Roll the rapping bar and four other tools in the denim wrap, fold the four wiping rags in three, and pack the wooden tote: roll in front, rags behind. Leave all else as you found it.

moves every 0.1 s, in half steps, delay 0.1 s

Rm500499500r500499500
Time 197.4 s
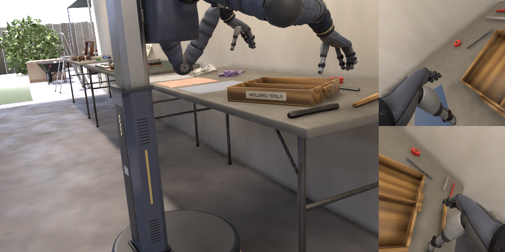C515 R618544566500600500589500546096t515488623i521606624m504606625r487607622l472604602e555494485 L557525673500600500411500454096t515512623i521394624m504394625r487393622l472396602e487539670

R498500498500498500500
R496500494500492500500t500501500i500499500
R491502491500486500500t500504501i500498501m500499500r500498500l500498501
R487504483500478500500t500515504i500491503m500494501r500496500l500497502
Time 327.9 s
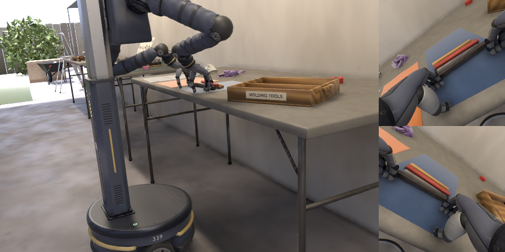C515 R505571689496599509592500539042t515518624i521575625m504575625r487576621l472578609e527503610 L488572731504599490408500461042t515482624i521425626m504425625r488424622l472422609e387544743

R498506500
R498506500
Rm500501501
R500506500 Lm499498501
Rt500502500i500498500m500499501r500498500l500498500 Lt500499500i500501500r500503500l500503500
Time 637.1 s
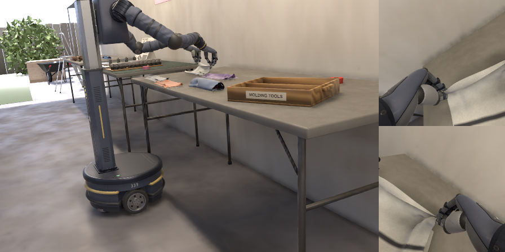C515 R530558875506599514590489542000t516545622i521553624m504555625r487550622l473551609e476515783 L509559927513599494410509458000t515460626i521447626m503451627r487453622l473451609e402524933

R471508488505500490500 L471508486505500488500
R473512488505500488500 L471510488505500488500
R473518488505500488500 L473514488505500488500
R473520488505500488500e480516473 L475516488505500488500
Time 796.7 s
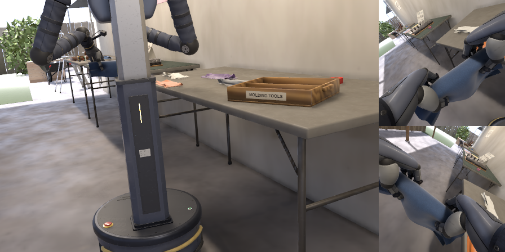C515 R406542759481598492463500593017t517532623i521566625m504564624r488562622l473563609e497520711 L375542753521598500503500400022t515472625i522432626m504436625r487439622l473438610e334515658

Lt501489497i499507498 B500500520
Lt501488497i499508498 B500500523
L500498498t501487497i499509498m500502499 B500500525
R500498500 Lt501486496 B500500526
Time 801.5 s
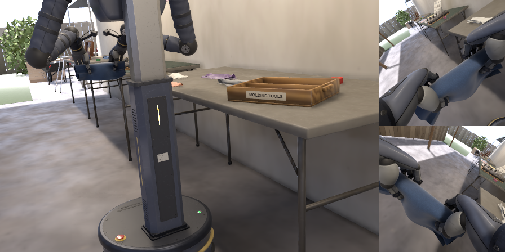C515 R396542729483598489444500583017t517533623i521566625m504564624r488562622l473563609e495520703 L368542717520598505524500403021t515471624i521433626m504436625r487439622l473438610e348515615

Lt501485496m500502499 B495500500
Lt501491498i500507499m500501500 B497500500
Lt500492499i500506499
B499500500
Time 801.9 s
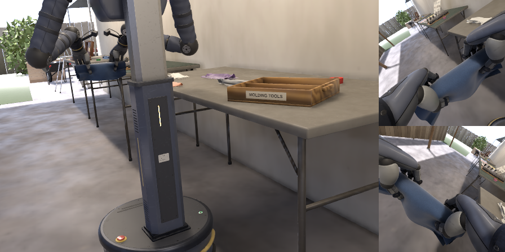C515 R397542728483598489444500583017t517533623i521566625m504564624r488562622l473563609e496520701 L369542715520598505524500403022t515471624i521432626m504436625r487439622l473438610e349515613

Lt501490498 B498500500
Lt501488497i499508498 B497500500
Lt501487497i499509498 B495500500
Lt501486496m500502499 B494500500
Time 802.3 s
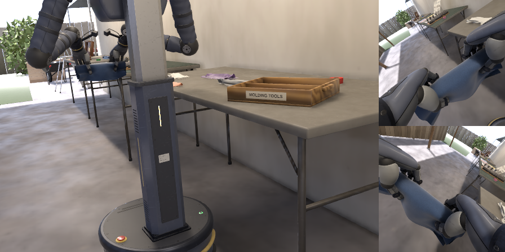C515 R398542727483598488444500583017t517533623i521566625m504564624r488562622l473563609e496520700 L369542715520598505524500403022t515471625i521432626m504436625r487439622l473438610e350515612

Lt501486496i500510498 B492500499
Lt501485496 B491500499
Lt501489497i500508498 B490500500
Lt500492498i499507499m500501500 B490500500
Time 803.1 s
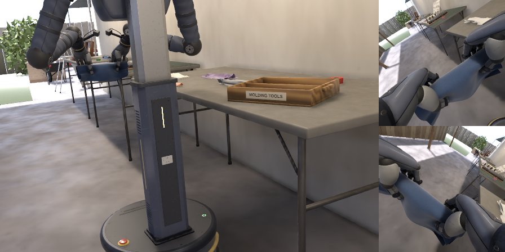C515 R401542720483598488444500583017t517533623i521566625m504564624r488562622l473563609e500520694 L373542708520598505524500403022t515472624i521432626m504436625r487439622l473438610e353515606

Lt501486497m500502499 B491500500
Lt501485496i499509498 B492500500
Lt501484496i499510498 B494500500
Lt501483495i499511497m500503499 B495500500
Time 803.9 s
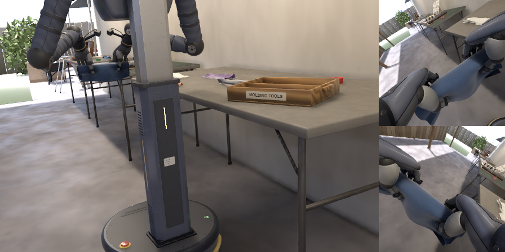C515 R404542716483598488444500583017t517533623i521566625m504564624r488562622l473563609e502520689 L375542704520598505524500403022t515471624i521433625m504436625r487439622l473438610e355515601

Lm500501500 B497500500
Lt500490498i499507499 B495500500
Lt500489498i499508499 B494500500
Lt501488497i499509498m500502499 B492500500
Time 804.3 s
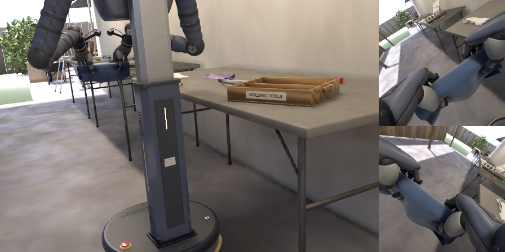C515 R404542715483598488444500583017t517533623i521566625m504564624r488562622l473563609e503520688 L376542702520598505524500403022t515471624i521432626m504436625r487439622l473438610e356515600

Lt501486497 B491500500
Lt501485496i500510497 B491500500
Lt501484496 B490500500
Lt501483495i500511497m500503499 B489500500
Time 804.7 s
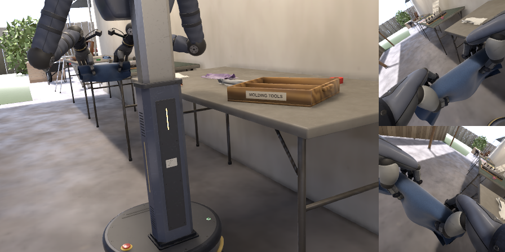C515 R406542711483598489444500583017t517533623i521566625m504564624r488562622l473563609e504520685 L378542699520598505524500403021t515471624i521433625m504436624r487439622l473438610e358515597

Lt501489497i499508499m500501500 B489500500
Lt500492498i499506499 B490500500
B491500500
Lt501491498 B492500500
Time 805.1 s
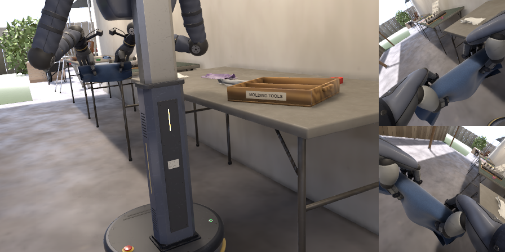C515 R408542707483598489444500583017t517533623i521566625m504564624r488562622l473563609e507520681 L380542695520598505524500403022t515471624i521432626m504436625r487439622l473438610e360515593

Lt501489498i500508499 B493500500
Lt501488497i500508498 B493500500
Lt501487497i500509498m500502500 B495500500
Lt501486496m500502499 B497500500
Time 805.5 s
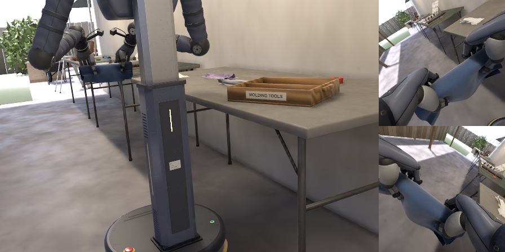C515 R410542705483598488444500583017t517533623i521566625m504564624r488562622l473563609e508520678 L381542692520598505524500403022t515471624i521433626m504436625r487439622l473438610e361515590

Lt501485496i499510498
Lt501484496m500503499 B499500500
Lt501489498i499508499m500501500 B498500500
Lt500492498i500506499 B496500500
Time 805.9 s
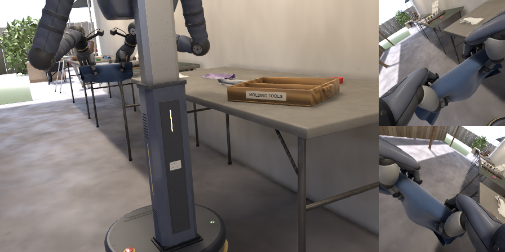C515 R410542704483598488444500583017t517533623i521566625m504564624r488562622l473563609e508520677 L381542692520598505524500403021t515471624i521433626m504436625r487439622l473438610e362515589

B495500500
Lt501490498i500508498 B494500500
Lt501488497 B492500500
Lt501487497i499508498 B491500500
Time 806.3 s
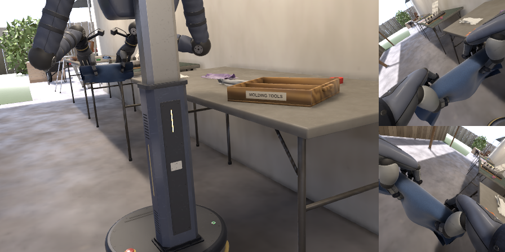C515 R411542702483598489444500583017t517533623i521566625m504564624r488562622l473563609e509520675 L383542690520598505524500403022t515472624i521433626m504436625r487439622l473438610e363515587

Lt501486497i499509498m500502499 B490500500
Lt501485496 B490500500
Lt501484496i500510498 B490500500
Lm500503499 B490500500
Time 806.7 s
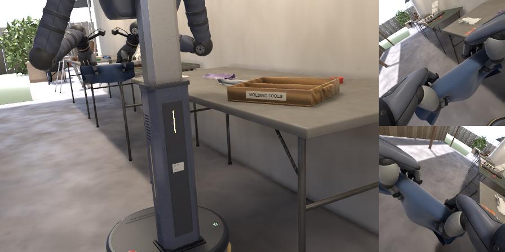C515 R413542698483598489444500583017t517533623i521566625m504564624r488562622l473563609e511520672 L385542686520598505524500403021t515471624i521433626m504436625r487439622l473438610e365515584

Lt501490498i500507499m500501500 B490500500
Lt500492498 B490500500
B491500500
Lt500490498 B492500500
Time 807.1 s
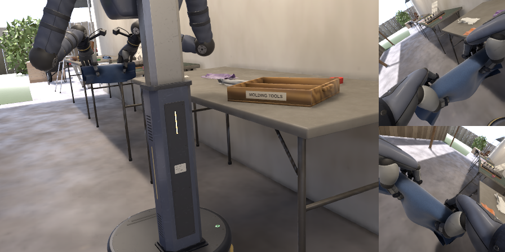C515 R415542694483598488444500583017t517533623i521566625m504564624r488562622l473563609e513520668 L386542682520598505524500403022t515472624i522432626m504436625r487439622l473438610e367515580

Lt501488497i499508498 B494500500
Lt501487497i499509498 B495500500
Lt501486497
Lt501485496i500510498m500502499
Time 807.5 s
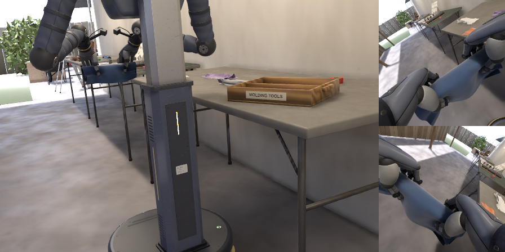C515 R416542692483598489444500583017t517533623i521566625m504564624r488562622l473563609e515520665 L388542680520598505524500403022t515471624i521433626m504436625r487439622l473438610e368515577

Lt501484496 B499500500
Lt501483495i499511497m500503499 B498500500
B496500500
Lt501489497i499508498m500501499 B495500500
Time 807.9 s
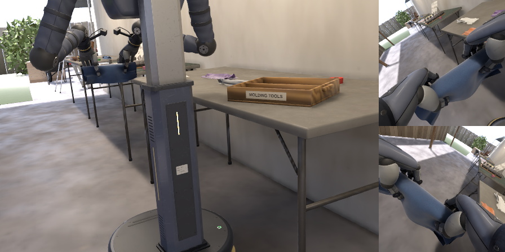C515 R416542692483598488444500583017t517533623i521566625m504564624r488562622l473563609e515520665 L388542680520598505524500403021t515471624i521433626m504436625r487439622l473438610e368515577

Lt500492498i500506499m501500500 B493500500
B492500500
Lt501491498m500501500 B491500500
Lt501489498i500508499 B491500500
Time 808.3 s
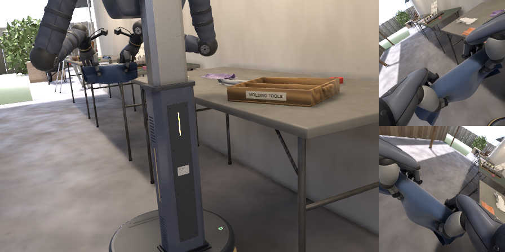C515 R418542689483598488444500583017t517533623i521566625m504564624r488562622l473563609e516520663 L389542677520598505524500403022t515471624i521432626m504436625r487439622l473438610e369515574

Lt501488497i499508498 B490500500
Lt501487497i499509498m500502500 B489500500
Lt501486496m500502499 B489500500
Lt501485496i500510498 B490500500
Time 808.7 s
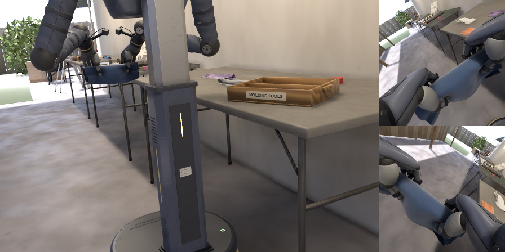C515 R420542685483598488444500583017t517533623i521566625m504564624r488562622l473563609e518520659 L391542673520598505524500403022t515471624i521433626m504436625r487439622l473438610e371515571

Lt501484496m500503499 B491500500
Lt501488497i500508498m500501499 B492500500
Lt500492498i499506499m500501500 B493500500
B494500500
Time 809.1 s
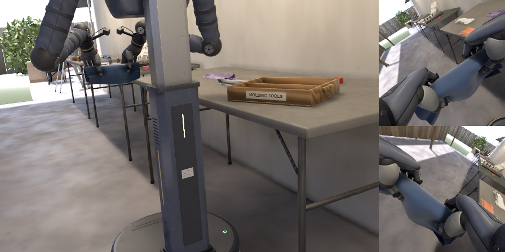C515 R422542682483598489444500583017t517533623i521566625m504564624r488562622l473563609e520520655 L393542669520598505524500403022t515471624i522433626m504436624r487439622l473438610e373515567

B495500500
Lt501490498i500508499 B497500500
Lt501488497i500508498
Lt501487497i500509498 B499500500
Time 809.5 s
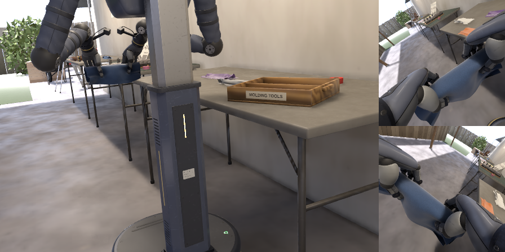C515 R423542680483598489444500583017t517533623i521566625m504564624r488562622l473563609e521520653 L394542668520598505524500403022t515472624i521432626m504436625r487439622l473438610e374515565

Lt501486497m500502500 B498500500
Lt501485496i499510498m500502499 B496500500
Lt501484496 B494500500
Lt501483495i499511497m500503499 B493500500
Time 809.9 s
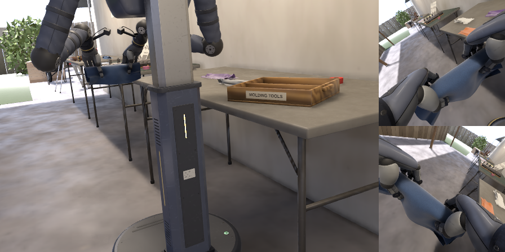C515 R423542679483598488444500583017t517533623i521566625m504564624r488562622l473563609e521520653 L394542667520598505524500403022t515471624i521433626m504436625r487439622l473438610e375515565

Lt501484495 B492500500
Lt501490498i500507499m500501500 B491500499
Lt500492498i500506499 B490500499
B490500500
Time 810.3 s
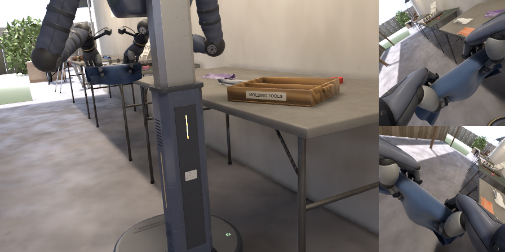C515 R425542676483598488444500583017t517533623i521566625m504564624r488562622l473563609e523520650 L396542664520598505524500403022t515471624i521432626m504436625r487439622l473438610e376515562

Lt501490498 B490500500
Lt501489497i499508498 B490500500
Lt501488497 B490500500
Lt501486497i499509498m501502499 B491500500
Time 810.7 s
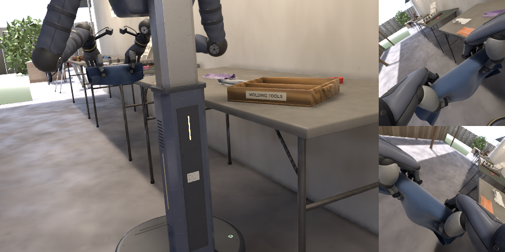C515 R427542672483598489444500583017t517533623i521566625m504564624r488562622l473563609e525520646 L398542660520598505524500403022t515471624i521433626m504436625r487439622l473438610e378515558

Lt501485496 B492500500
Lt501484496i500510498 B492500500
Lt501488497i500508498 B494500500
Lt500492498i500506499m500501500 B496500500
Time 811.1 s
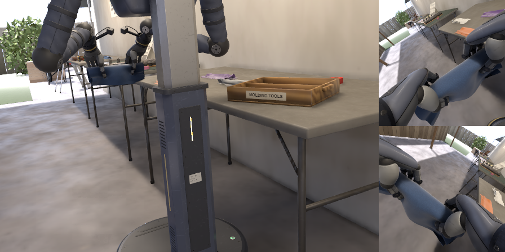C515 R428542669483598489444500583017t517533623i521566625m504564624r488562622l473563609e527520643 L400542657520598505524500403021t515471624i521433626m504436625r487439622l473438610e380515555

B497500500
Lt500490498i499507499
hold
Lt501488497i499508498 B498500500
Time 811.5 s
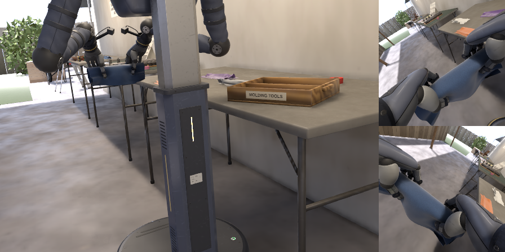C515 R429542668483598489444500583017t517533623i521566625m504564624r488562622l473563609e527520641 L400542656520598505524500403022t515471624i521432626m504436625r487439622l473438610e381515553

Lt501487497i500509498m500502499 B496500500
Lt501485496i500510498 B494500500
Lt501484496 B493500500
Lt501483495i499511497m500503499 B492500500
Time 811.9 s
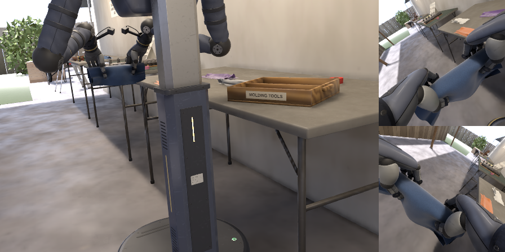C515 R430542667483598488444500583017t517533623i521566625m504564624r488562622l473563609e528520640 L401542654520598505524500403022t515471624i521433626m504436625r487439622l473438610e381515552

Lt501485496i499510497m500502499 B491500500
Lt500491498i499507499m500501500 B490500500
Lt500492498i500506499 B490500500
B490500500
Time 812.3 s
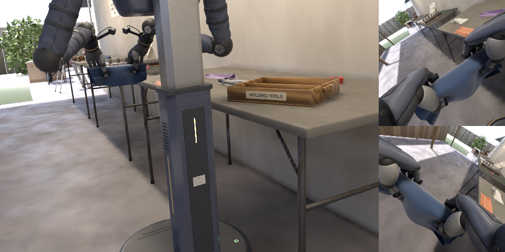C515 R432542663483598488444500583017t517533623i521566625m504564624r488562622l473563609e530520637 L403542651520598505524500403022t515471624i521432626m504436625r487439622l473438610e383515549

Lt501490498 B489500500
Lt501489497i499508498 B490500500
Lt501488497 B491500500
Lt501486497i499509498m500502499 B492500500
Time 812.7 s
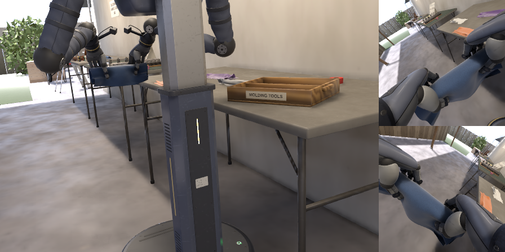C515 R434542659483598489444500583017t517533623i521566625m504564624r488562622l473563609e532520633 L405542647520598505524500403022t515471624i521433626m504436625r487439622l473438610e385515545

B493500500
Lt501484496i500510498 B494500500
Lt501483495m500503499 B496500500
Lt501485496m500502499 B497500500
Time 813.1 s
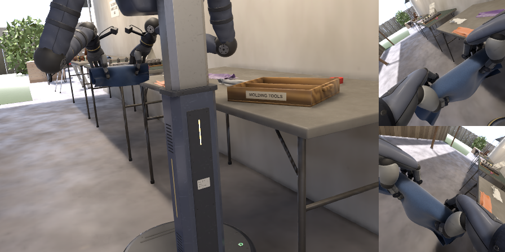C515 R435542657483598489444500583017t517533623i521566625m504564624r488562622l473563609e533520630 L406542645520598505524500403021t515471624i521433626m504436625r487439622l473438610e386515542

Lt500491498i499507499m500501500
Lt500492498
B498500500
Lt501490498 B496500500
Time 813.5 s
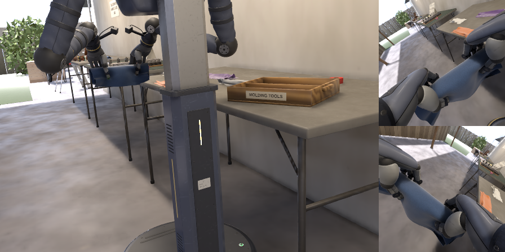C515 R435542656483598489444500583017t517533623i521566625m504564624r488562622l473563609e534520629 L407542644520598505524500403022t515471624i521432626m504436625r487439622l473438610e387515541

Lt501489497i500508498 B495500500
Lt501487497i500509498 B494500500
Lt501486497m500502499 B492500500
Lt501485496i499509498 B491500500
